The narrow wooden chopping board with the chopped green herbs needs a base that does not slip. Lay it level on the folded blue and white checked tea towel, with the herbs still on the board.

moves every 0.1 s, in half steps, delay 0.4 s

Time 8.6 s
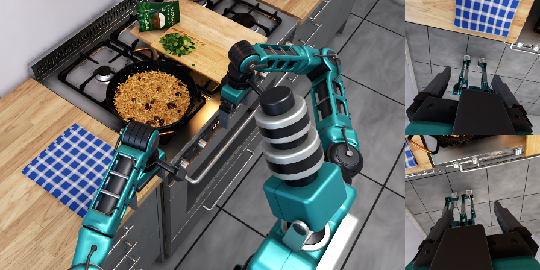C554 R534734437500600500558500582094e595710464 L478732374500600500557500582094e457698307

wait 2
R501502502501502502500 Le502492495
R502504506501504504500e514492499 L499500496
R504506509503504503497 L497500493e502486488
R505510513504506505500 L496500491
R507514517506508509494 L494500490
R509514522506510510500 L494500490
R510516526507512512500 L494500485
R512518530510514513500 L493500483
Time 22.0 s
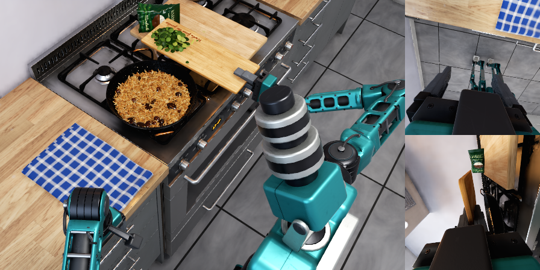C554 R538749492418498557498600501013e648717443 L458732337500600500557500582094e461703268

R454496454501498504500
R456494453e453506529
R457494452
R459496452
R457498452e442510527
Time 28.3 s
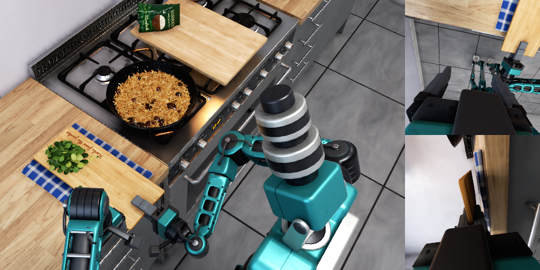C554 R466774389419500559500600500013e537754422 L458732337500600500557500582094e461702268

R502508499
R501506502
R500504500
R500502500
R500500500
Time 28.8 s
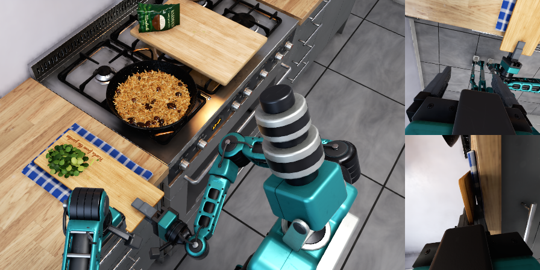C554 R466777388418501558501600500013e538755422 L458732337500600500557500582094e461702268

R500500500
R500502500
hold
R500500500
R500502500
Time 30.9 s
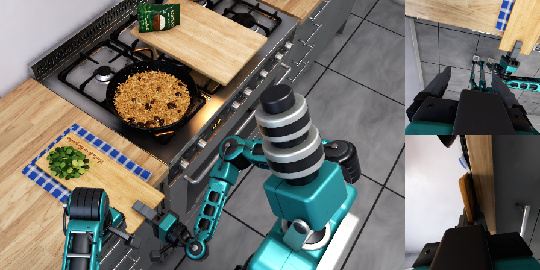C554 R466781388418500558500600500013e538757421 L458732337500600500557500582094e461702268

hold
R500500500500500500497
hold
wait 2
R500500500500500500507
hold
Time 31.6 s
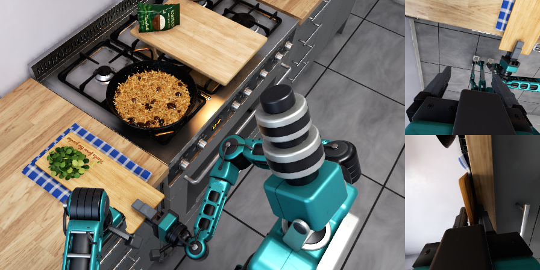C554 R466781388419501558501600499026e538757421 L458732337500600500557500582094e461702268

hold
hold
R500500500500500500506
hold
hold
hold
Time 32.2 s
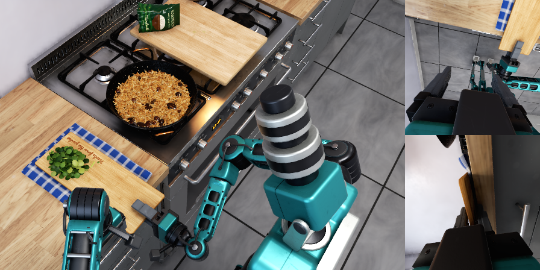C554 R466781388419501558501600499025e538757421 L458732337500600500557500582094e461702268

hold
hold
R500500500500500500505
hold
R500502500
hold
R500502500500500500497
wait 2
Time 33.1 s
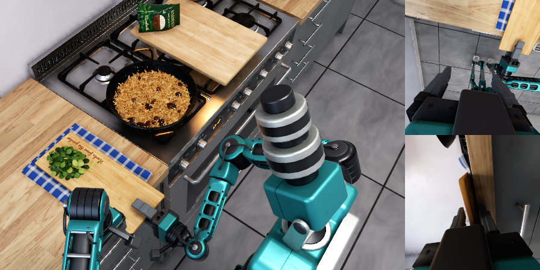C554 R466781388419501558501600499036e538757421 L458732337500600500557500582094e461702268

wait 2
R505500496
R508500493
R513500490
R519500488
R524500484
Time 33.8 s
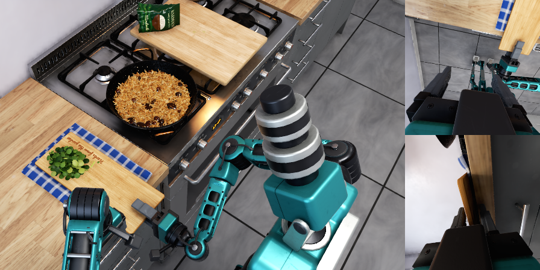C554 R466781388419501558501600499033e538757420 L458732337500600500557500582094e461702268

R525500482
R525500482
R527498481500500500505
R527500481500496500500
R528502483500492500515
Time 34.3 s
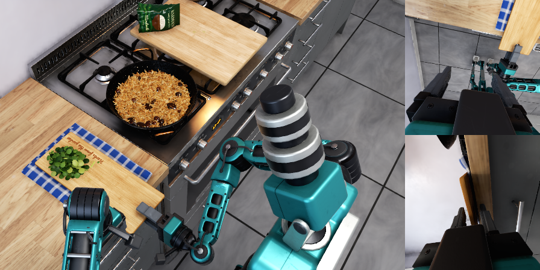C554 R470781385418501558501600499033e539758420 L458732337500600500557500582094e461702268

R528500485500488500500
R528498485500484500522
R526496485500480500500
R527496487500478500535
R523494489501478502500
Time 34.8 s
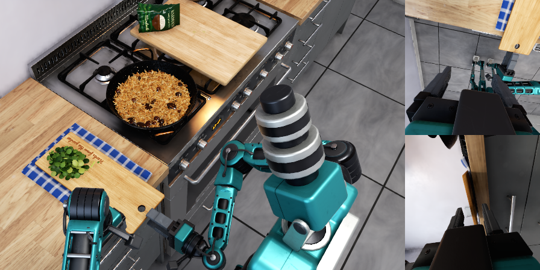C554 R478781380416501554501600499050e540760419 L458732337500600500557500582094e461702268

R522494491501478502500
R518496491500482500500
R514498492500486500500
R510500494500490500500
R506500498500494500500
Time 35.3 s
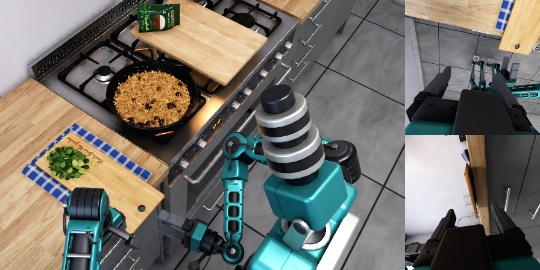C554 R486780376407501537500600499091e542756427 L458732337500600500557500582094e461702268

hold
hold
R500500500
hold
hold
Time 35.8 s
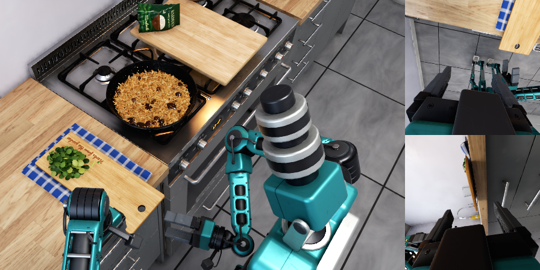C554 R489779374404501527501600499094e543755429 L458732337500600500557500582094e461702268

hold
hold
hold
hold
hold
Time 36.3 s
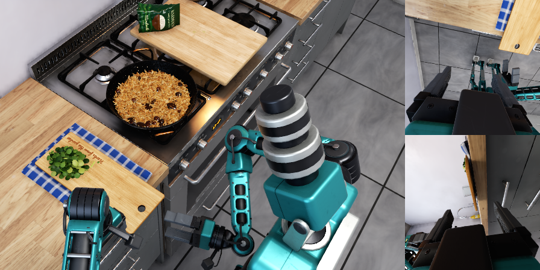C554 R489779375404501527501600500094e543755429 L458732337500600500557500582094e461702268

hold
hold
hold
hold
hold
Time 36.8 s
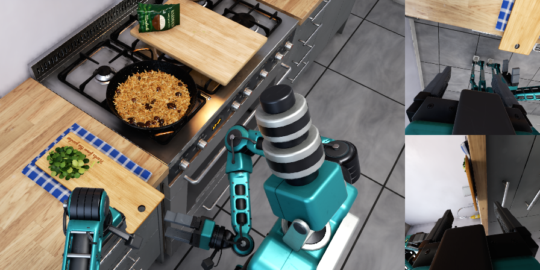C554 R489779375404501527501600500094e543755429 L458732337500600500557500582094e461702268

done
